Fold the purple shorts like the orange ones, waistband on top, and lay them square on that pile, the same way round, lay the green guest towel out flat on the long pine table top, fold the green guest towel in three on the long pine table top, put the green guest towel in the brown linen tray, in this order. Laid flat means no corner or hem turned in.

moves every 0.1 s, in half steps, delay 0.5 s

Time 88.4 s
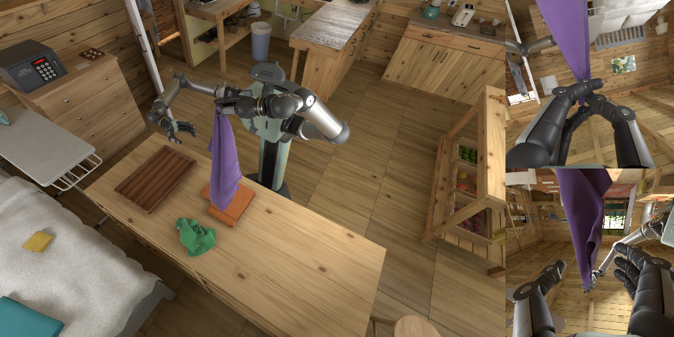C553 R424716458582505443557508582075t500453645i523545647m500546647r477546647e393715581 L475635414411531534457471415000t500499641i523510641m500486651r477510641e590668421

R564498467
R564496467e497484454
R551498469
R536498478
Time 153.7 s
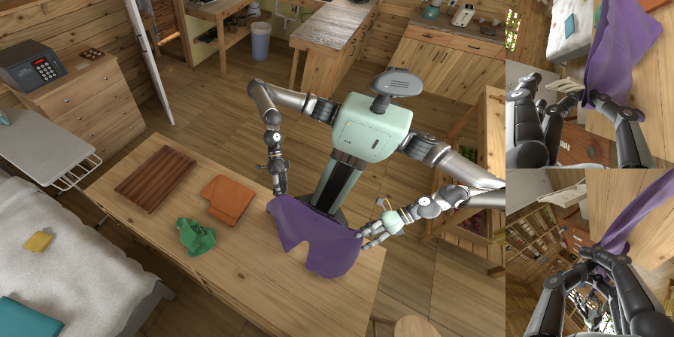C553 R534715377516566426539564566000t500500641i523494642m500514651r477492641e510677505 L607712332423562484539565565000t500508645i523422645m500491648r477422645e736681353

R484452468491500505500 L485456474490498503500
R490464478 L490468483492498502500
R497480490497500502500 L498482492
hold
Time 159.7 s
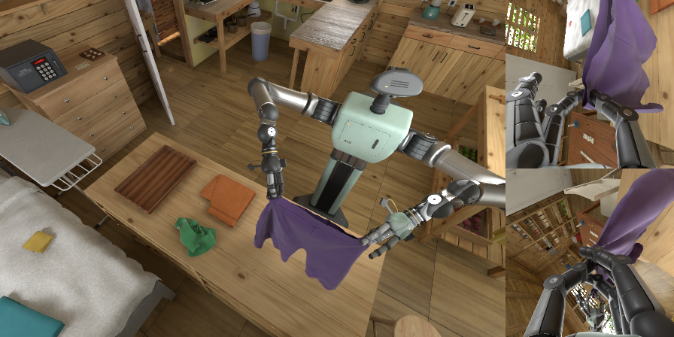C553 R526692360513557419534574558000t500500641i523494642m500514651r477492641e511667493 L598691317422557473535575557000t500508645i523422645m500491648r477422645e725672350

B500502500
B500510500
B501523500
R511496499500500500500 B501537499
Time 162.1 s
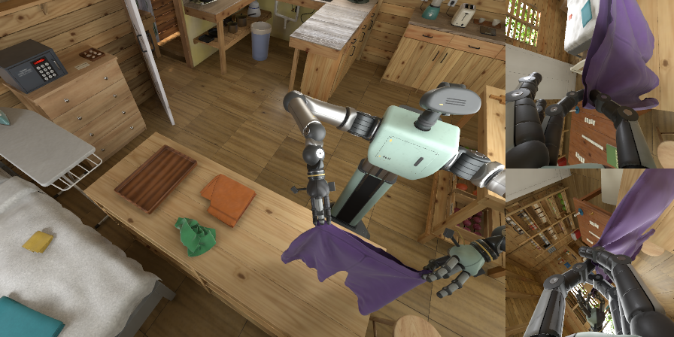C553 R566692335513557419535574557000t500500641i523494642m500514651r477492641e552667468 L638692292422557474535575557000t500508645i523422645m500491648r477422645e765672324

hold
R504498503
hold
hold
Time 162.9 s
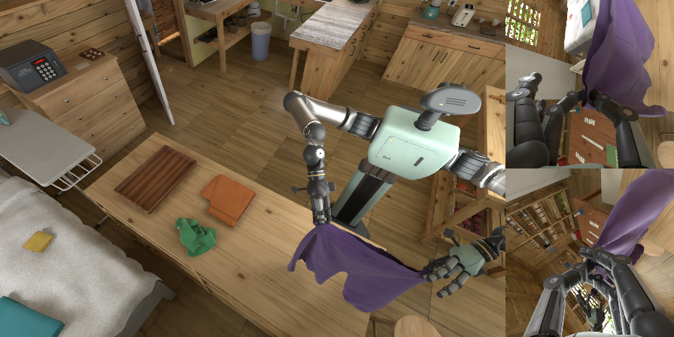C553 R566692335513557419535574557000t500500641i523494642m500514651r477492641e552667468 L638692292422557474535575557000t500508645i523422645m500491648r477422645e765672324

hold
hold
hold
hold
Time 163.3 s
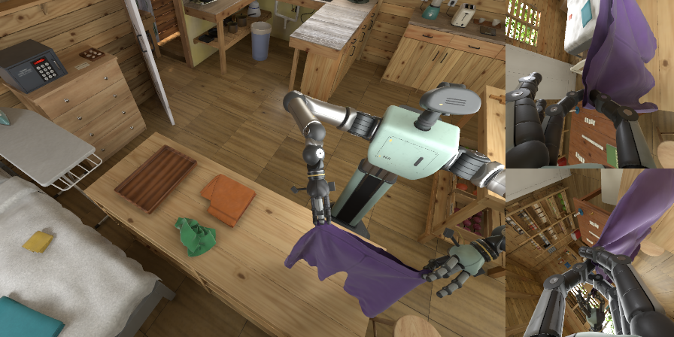C553 R566692335513557419535574557000t500500641i523494642m500514651r477492641e552667468 L638691292422557474535575557000t500508645i523422645m500491648r477422645e765672324

hold
hold
hold
hold
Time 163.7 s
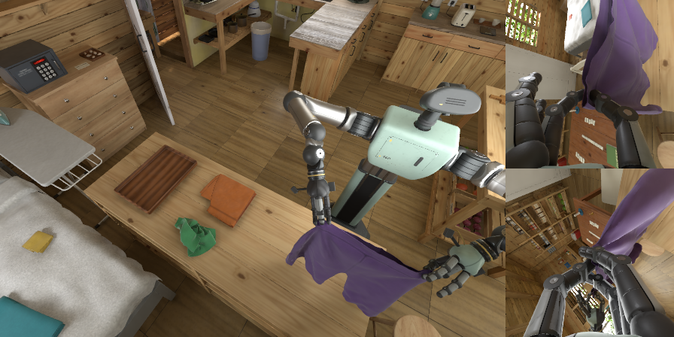C553 R566692335513557419535574557000t500500641i523494642m500514651r477492641e552667468 L638691292422557474535575557000t500508645i523422645m500491648r477422645e765672324

hold
hold
hold
hold
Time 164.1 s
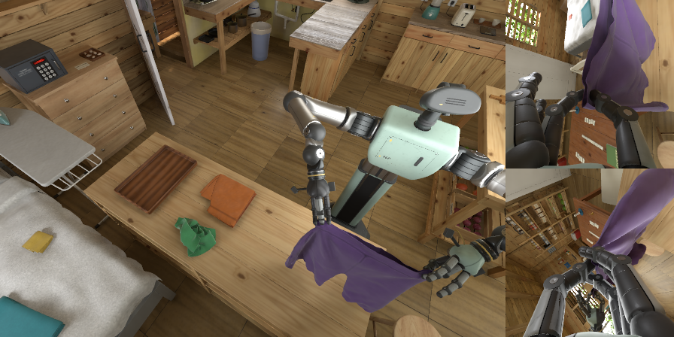C553 R566692335513557419535574557000t500500641i523494642m500514651r477492641e552667468 L638691292422557474535575557000t500508645i523422645m500491648r477422645e765672324

hold
hold
hold
hold
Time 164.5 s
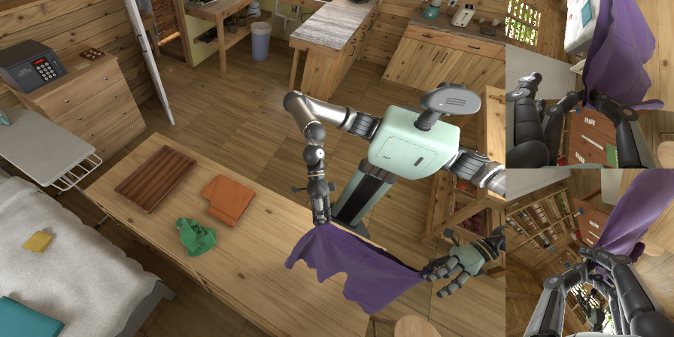C553 R566692335513557419535574557000t500500641i523494642m500514651r477492641e552667468 L638691292422557474535575557000t500508645i523422645m500491648r477422645e765672324

hold
hold
hold
hold
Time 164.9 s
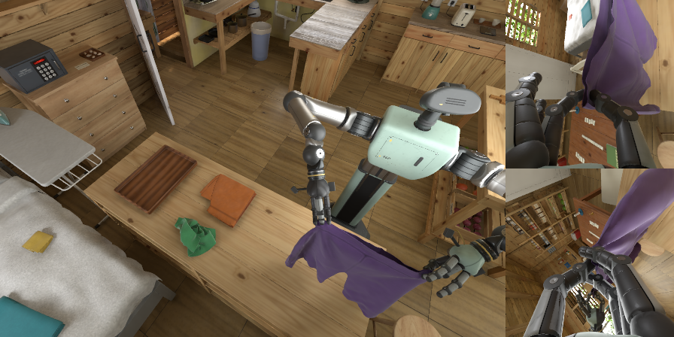C553 R566692335513557419535574557000t500500641i523494642m500514651r477492641e552667468 L638691292422557474535575557000t500508645i523422645m500491648r477422645e765672324

hold
hold
hold
hold
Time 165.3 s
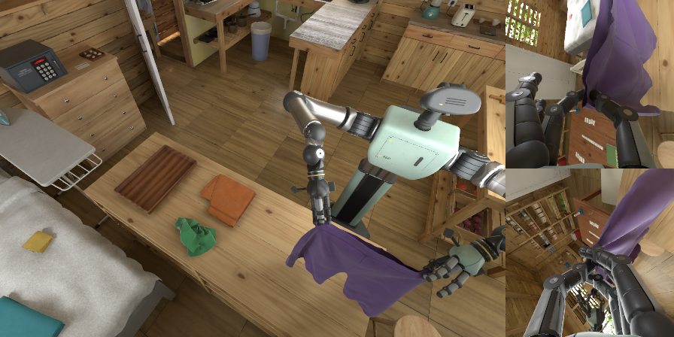C553 R566692335513557419535574557000t500500641i523494642m500514651r477492641e552667468 L638691292422557474535575557000t500508645i523422645m500491648r477422645e765672324

hold
R490498508 L492498507
R479498512498500501500 L479498512498500501500
R463496516 L463498516
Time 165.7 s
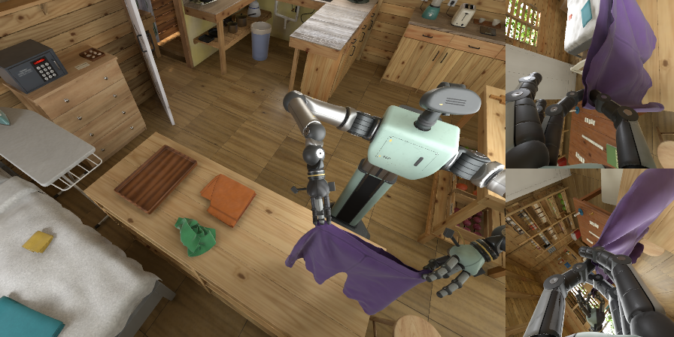C553 R566692335513557419535574557000t500500641i523494642m500514651r477492641e552667468 L638691292422557474535575557000t500508645i523422645m500491648r477422645e765672324

R452496520498500501500 L454500521498498501500
R447496520497500504500 L450500521497498502500
R447496520 L449498519
R451496518498502501500 L451496518496500500500
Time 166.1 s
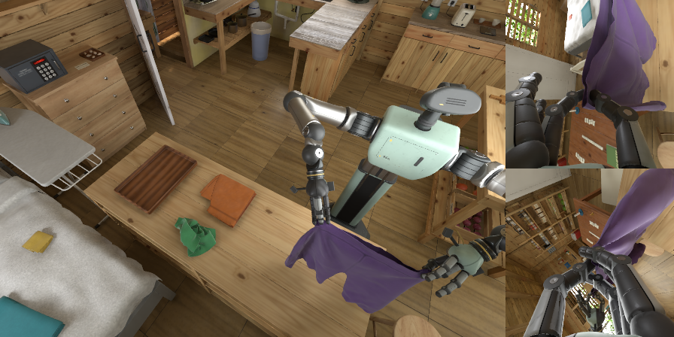C553 R564692336513557419535574557000t500500641i523494642m500514651r477492641e552668468 L637692292422557474535575557000t500508645i523422645m500491648r477422645e764672324

R451498516497502502500 L450496516e449484494
R450496514 L450498514497498502500
R449496512497500504500 L450496509
R449498510 L449498508497498502500
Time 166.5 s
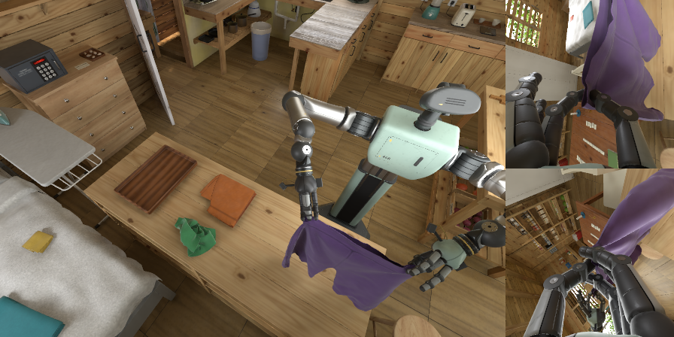C553 R554692339512556418534576556000t500500641i523494642m500514651r477492641e551670472 L626692296422555472534576556000t500508645i523422645m500491648r477422645e756671322

R449498508497500502500 L448498506
R450498505497502502500 L449498503497500502500
R450496500497502504500 L452496499497500502500e449492503
R451496495497502504500 L452496497497498502500
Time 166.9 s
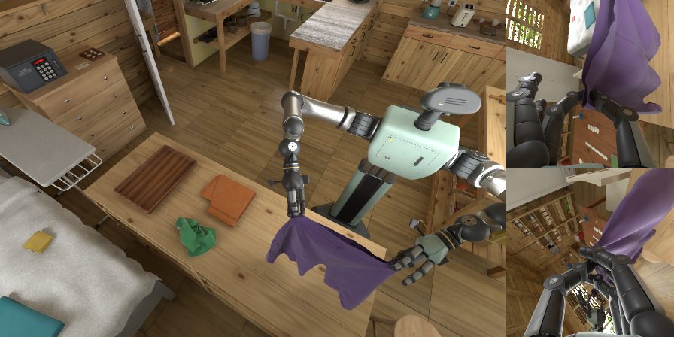C553 R542692342511554417533577555000t500500641i523494642m500514651r477492641e551672474 L615692299422555470533577554000t500508645i523422645m500491648r477422645e746668321

R454496491497500502500e502488474 L453496494495498503500
R454496487495500503500 L455498489495498503500
R452494483496502505500 L455498481495498503500
R455496477497502504500 L457498476
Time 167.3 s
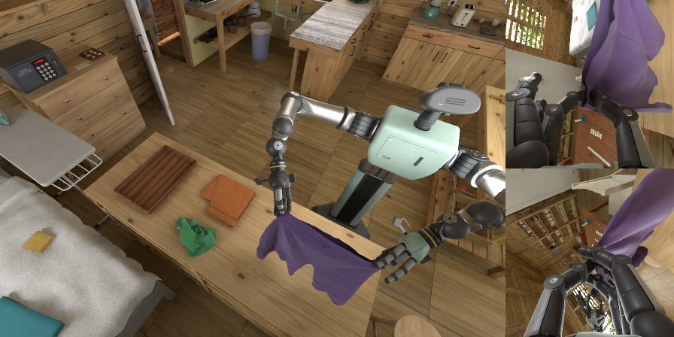C553 R530692343509553416532578553000t500500641i523494642m500514651r477492641e551673474 L602692300421553469532578553000t500508645i523422645m500491648r477422645e734667320

R461496471497502504500 L461500471497498502500
R464498468496502505500 L465500467493498504500
R466500464494504506500 L470500462490496503500e459502509
R471504461493506508500 L472504463492494502500
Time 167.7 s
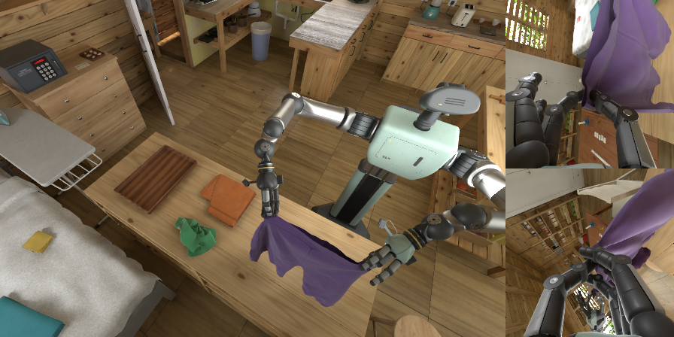C553 R519692341508551414531580551000t500500641i523494642m500514651r477492641e551671470 L591691297421551466530580551000t500508645i523422645m500491648r477422645e724666321

R475508459493506508500i500499500 L472508463490494503500
R478514460492506507500 L477516458489494501500
R478514457494506506500 L477516455492496502500
R481514453495506507500 L479514454492496502500
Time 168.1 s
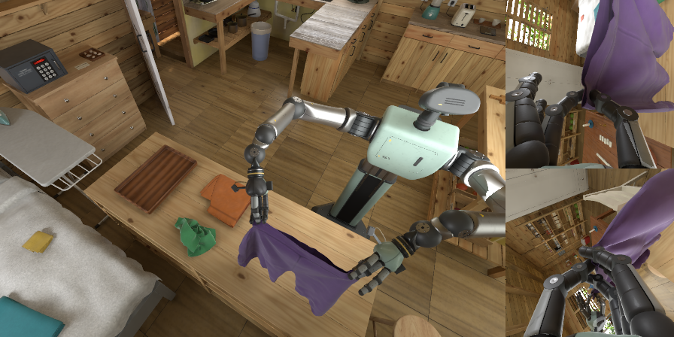C553 R509692334506549413529582549000t500500641i523494642m500514651r477492641e551670461 L582692290421549464529583549000t500508645i523422645m500491648r477422645e714667323

R484512454495504507500 L483514457492494502500
R490510465496504505500 L490508465492496502500
R497504479496504505500 L496502477e475506509
R502500492 L503500489497498502500
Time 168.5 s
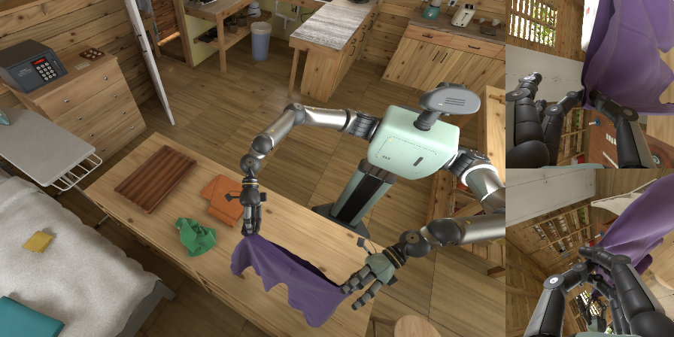C553 R502695325500545411527586544000t500500641i523493642m500514651r477492641e551671452 L575695281422546457526586544000t500508645i523422645m500491648r477422645e707669325

hold
hold
hold
hold
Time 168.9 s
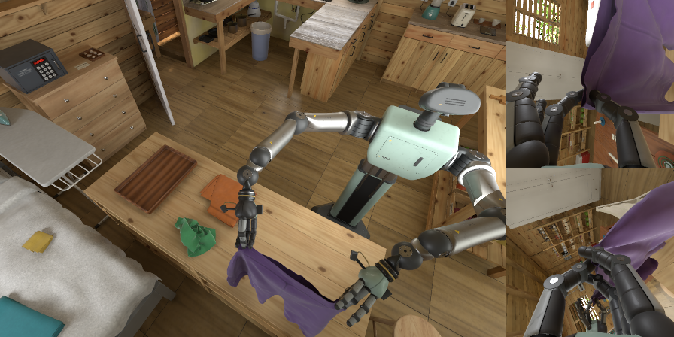C553 R498698315496543410525588541000t500500641i523493642m500514651r477492641e553674442 L570698272423543453524588541000t500508645i523422645m500491648r477422645e700672326

hold
hold
hold
L506496503500500500500
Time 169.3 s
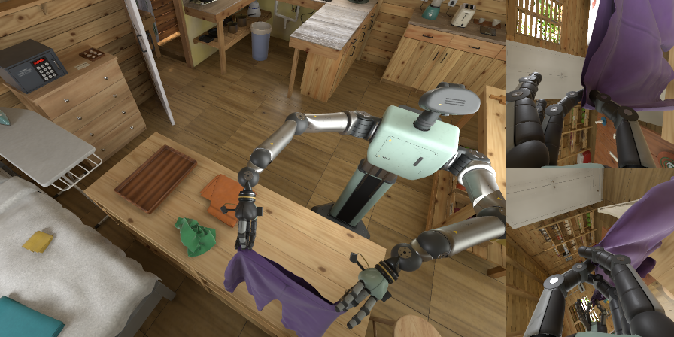C553 R498698315495542409524589540000t500500641i523493642m500514651r477492641e553675441 L570698271423542452523589540000t500508645i523422645m500491648r477422645e700672327

hold
hold
hold
R505496502
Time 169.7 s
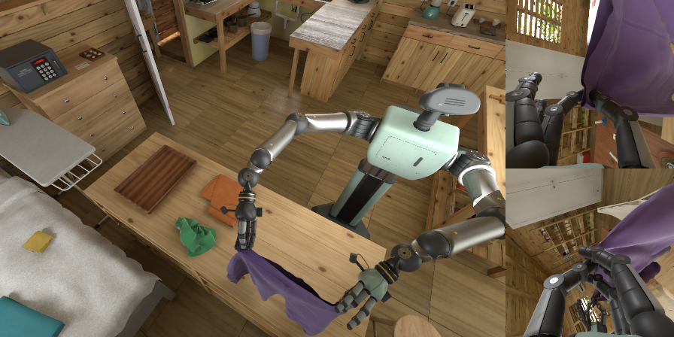C553 R498699314495542409524588540000t500500641i523493642m500514651r477492641e553675441 L570698271423542452524589540000t500508645i523422645m500491648r477422645e700672327

R507494501
hold
R508494502
R506496503
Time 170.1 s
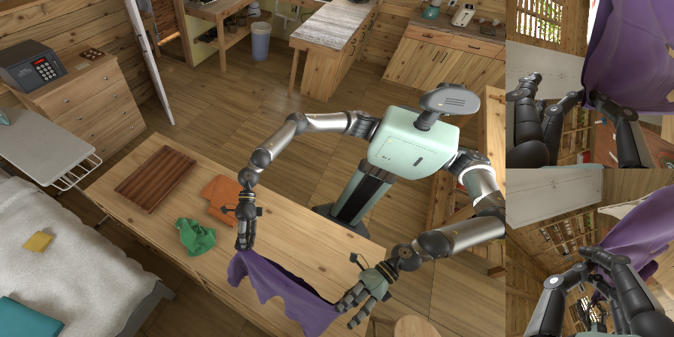C553 R498698315495542409524588540000t500500641i523493642m500514651r477492641e553675441 L570698271423542453524589540000t500508645i523422645m500491648r477422645e700672327

hold
hold
R507508508 L508506507
R511522517502500499500 L512522514502500499500
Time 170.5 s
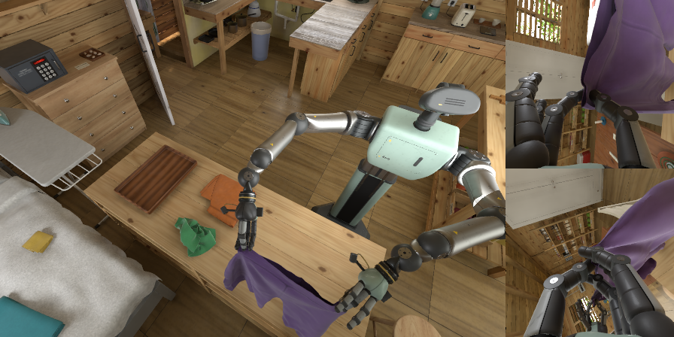C553 R498698314495542409524588540000t500500641i523493642m500514651r477492641e553674441 L570698271423542453524588540000t500508645i523422645m500491648r477422645e700672327

R519540526 L518540524
R524554535503500498500 L526552534503500498500
R527562540503500498500 L530560541503500498500e526522485
R530560541503500498500 L530562543503500498500
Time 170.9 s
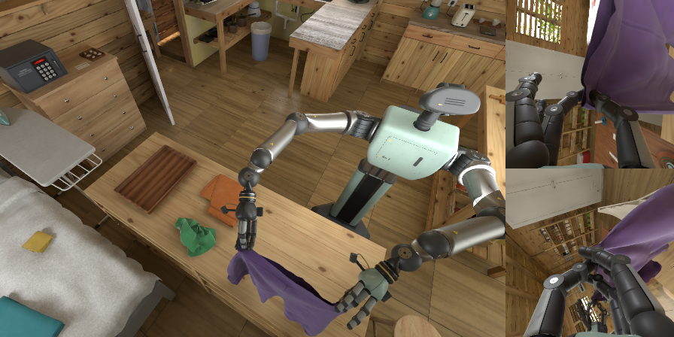C553 R498698314495542409524589540000t500500641i523493642m500514651r477492641e553674441 L570698271423542453524589540000t500508645i523422645m500491648r477422645e700672327

R531560544505500497500 L531562544505500497500
R531556547505498497500e494514538 L530558545507500496500
R530556550507498496500 L531556547507500496500
R530552550507500496500 L531552547505500497500
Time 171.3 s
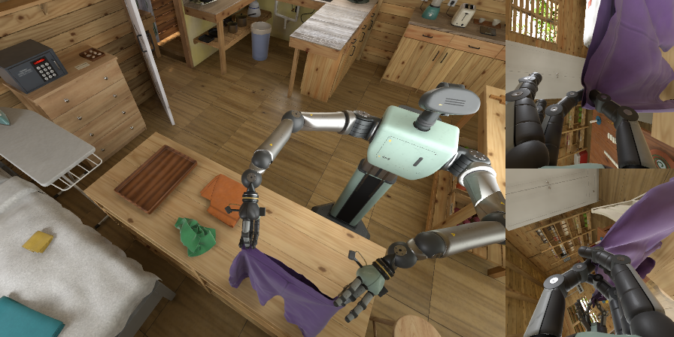C553 R502709320495544411525587542000t500500641i523493642m500514651r477492641e550678448 L574708277423544453525587542000t500508645i523422645m500491648r477422645e704676324

R531552551507500496500 L531554551505500497500e515518494
R533548551505500497500 L532550553507500496500
R534548552505500497500 L534550552507500496500
R533552555505498497500 L535552551507500496500
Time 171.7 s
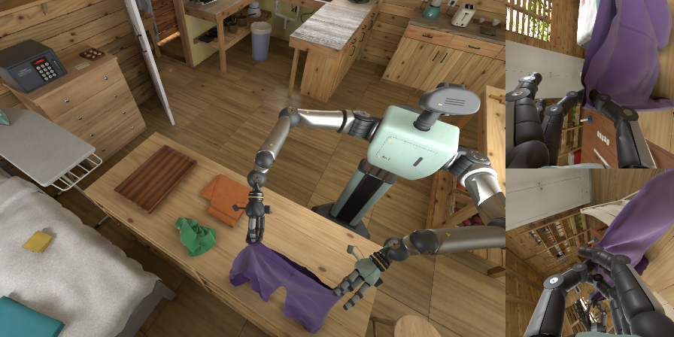C553 R508722330497548412527585545000t500500641i523493642m500514651r477492641e548683460 L580722286424548455527585546000t500508645i523422645m500491648r477422645e710681321

R532550553507498496500 L535552551504500495500e512520498
R534546552507500496500 L534550552504500495500
R535546551505500497500 L531550551507500496500
R535548551505500497500 L530550550507500496500e503522498
